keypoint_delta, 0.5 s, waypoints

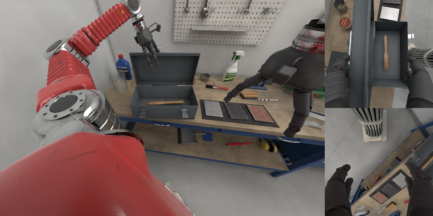R 254 207 202, 0 100 0, -59 0 81, 126, tips 18 -74 147, 18 74 147, -18 74 147, -18 -74 147. L -42 234 626, 39 92 1, -2 1 -100, 126, tips 18 74 147, 18 -74 147, -18 -76 146, -18 74 147. Camera 554, 0 71 71, 100 0 0

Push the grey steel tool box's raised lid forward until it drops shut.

R500500500500500499500500499 L499474412500498497501501497t500500500i500500500m500503502r500500500
